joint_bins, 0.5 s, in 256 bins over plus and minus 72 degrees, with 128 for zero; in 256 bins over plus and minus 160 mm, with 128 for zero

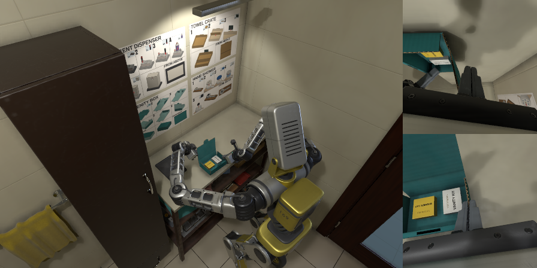R joints 107 15 -134 119 -147 64 -55, 465 -54 858, 71 8 -70, 10 -99 -2, 2. L joints 73 36 -75 73 -72 61 -70, 567 91 910, 13 -67 -73, 97 -4 22, 0. Torso joints 373. Base. Camera -257 662 2032, 58 -43 -69, -60 -80 0

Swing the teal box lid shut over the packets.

127 129 129 128 128 128 127 0 149 109 114 123 128 163 179 151 128 128 128 128
